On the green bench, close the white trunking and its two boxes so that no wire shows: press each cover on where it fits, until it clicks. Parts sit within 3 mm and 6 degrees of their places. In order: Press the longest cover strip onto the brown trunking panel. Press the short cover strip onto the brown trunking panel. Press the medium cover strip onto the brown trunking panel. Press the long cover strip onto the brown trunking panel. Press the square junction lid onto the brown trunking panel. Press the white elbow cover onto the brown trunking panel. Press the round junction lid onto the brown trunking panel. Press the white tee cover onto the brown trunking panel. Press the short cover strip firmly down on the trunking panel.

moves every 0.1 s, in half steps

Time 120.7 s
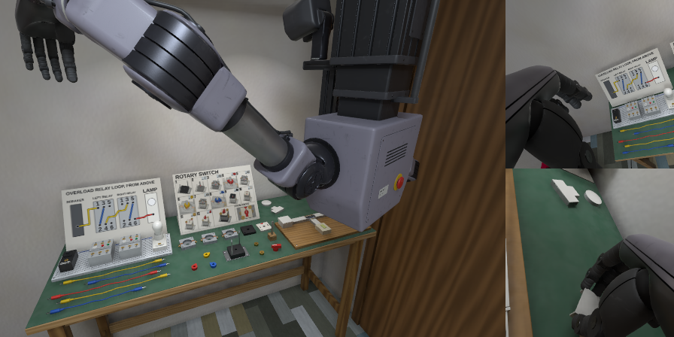C521 R606671576501600500407501537029t515526624i523570625m505569625r488542556l472540551e663596502 L404502386500600500566500425096t515512623i526395624m505394625r484394622l460398603e474498333

R506502471500532500500
R508500469500532500500
R508500469500534500500
R508500469500534500500
R508500469500534502500
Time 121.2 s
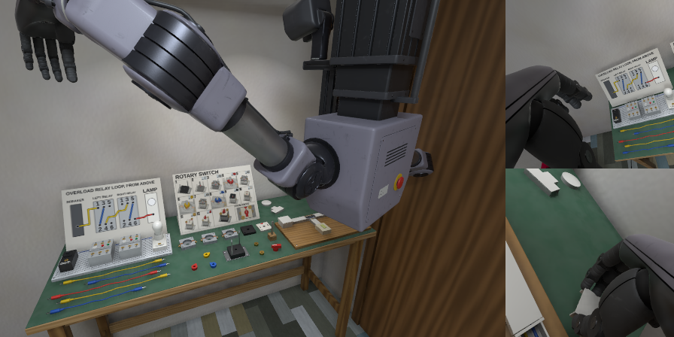C521 R608671568501600500423501563029t515526624i523570625m505569625r488543556l472540551e672588497 L404502386500600500566500425096t515512623i526395624m505394625r484394622l460398603e474498333

R506498471500532502500
R506498471500532500500
R506500471500534500500
R506500471502534500500
R506500471502532500500
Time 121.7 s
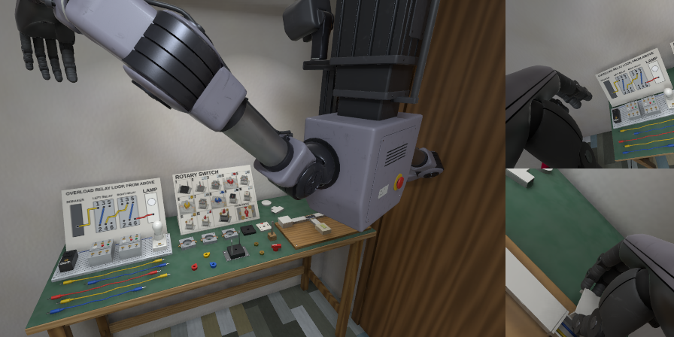C521 R610671560501600500445500584029t515526624i523570625m505569625r488543556l472540551e676586491 L404502386500600500566500425096t515512623i526395624m505394625r484394622l460398603e474498333

R508500471500532500500
R508502473500526500500
R506510479500516500500
R503512488
R500506494500502500500
